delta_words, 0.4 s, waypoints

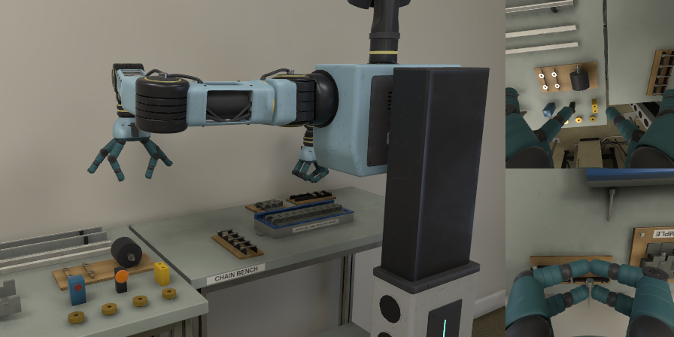R 199 410 1612, 0 100 0, -86 0 -51, 0, tips 19 -6 108, 19 7 108, -19 9 109, -19 -8 109. L -282 263 1131, 0 100 0, 90 0 43, 112, tips 19 92 115, 19 -91 115, -19 -32 131, -19 31 132. Base. Camera 483, 0 22 98, 100 -1 0

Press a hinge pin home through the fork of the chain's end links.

R right 62 up 5 near 154 tipnear 3 ccw 1 tipright 2t500501499i500499499m500496498r500504498 L right 0 tipaway 0t500500500i500500500m500500500r500500500 B500500500
